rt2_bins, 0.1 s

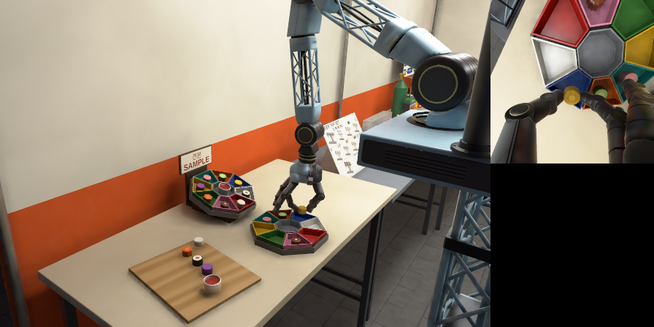R 477 -50 73, 2 1 -100, 80 60 3, 26, tips 0 -27 175, 30 97 176, 0 23 177, -30 94 177. Camera -190 1100 717, 59 -73 -34, -77 -64 1

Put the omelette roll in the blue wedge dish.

0 128 128 125 128 128 128 236 128 128 128 128 128 128 128 128 128 128 128 128
